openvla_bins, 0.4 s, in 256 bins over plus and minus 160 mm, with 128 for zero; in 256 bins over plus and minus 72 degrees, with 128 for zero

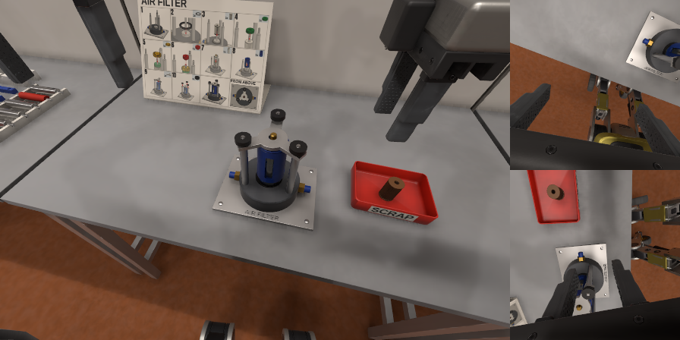R 164 -64 257, 1 65 76, -10 76 -64, 44. L -204 -107 235, 0 64 77, 100 7 -6, 110. Base. Head 5 50. Camera 425, 0 -64 -77

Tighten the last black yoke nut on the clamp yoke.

137 131 124 128 111 108 101 128 128 128 128 128 128 255 128 128 128 128 128
